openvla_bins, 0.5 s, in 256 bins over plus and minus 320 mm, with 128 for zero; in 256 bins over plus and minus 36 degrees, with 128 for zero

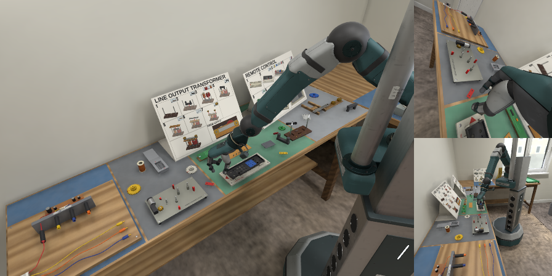R 45 126 982, 5 83 56, -96 -11 25, 17, tips 15 24 125, 15 69 126, 7 43 74. Base. Camera 785, -6 -79 -61

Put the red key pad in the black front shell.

115 137 137 128 128 128 44 128 128 128 128 128 128 128 128 128 128 128 128
